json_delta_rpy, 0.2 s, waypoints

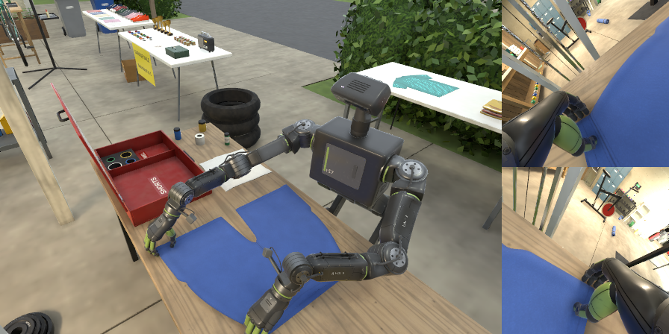R 716 -320 16, 0 0 -100, 98 -17 0, 43, tips 15 18 125, 21 76 126, 4 76 125, -12 76 122, -27 79 109. L 679 113 16, 0 0 -100, -98 17 0, 43, tips 15 -18 124, 21 -76 126, 4 -76 125, -12 -76 122, -28 -79 109. Base. Camera 1023 401 890, -59 -56 -58, -69 72 0

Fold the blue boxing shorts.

{"right": {"position": {"x": 0.7, "y": -0.3, "z": -5.5}, "rotation": {"roll": 0.4, "pitch": 1.8, "yaw": 0.0}, "grip": 0.45, "thumb": {"thumb_x": 0.3, "thumb_y": -0.3, "thumb_z": -0.6}, "index": {"index_x": 0.0, "index_y": -0.4, "index_z": -0.1}, "middle": {"middle_x": 0.0, "middle_y": -0.3, "middle_z": -0.4}, "ring": {"ring_x": 0.0, "ring_y": -0.2, "ring_z": 0.0}, "little": {"little_x": 0.1, "little_y": 0.2, "little_z": 0.0}}, "left": {"position": {"x": 0.3, "y": -0.2, "z": -1.6}, "rotation": {"roll": 0.4, "pitch": 1.8, "yaw": 0.0}, "thumb": {"thumb_x": 0.5, "thumb_y": -0.4, "thumb_z": 0.6}, "index": {"index_x": 0.0, "index_y": -0.2, "index_z": 0.0}, "middle": {"middle_x": 0.0, "middle_y": -0.2, "middle_z": 0.0}, "ring": {"ring_x": 0.0, "ring_y": 0.2, "ring_z": 0.0}, "little": {"little_x": 0.0, "little_y": -0.7, "little_z": 0.0}}, "base": {"forward": 0.9, "left": 0.5, "turn_left": 0.0}}
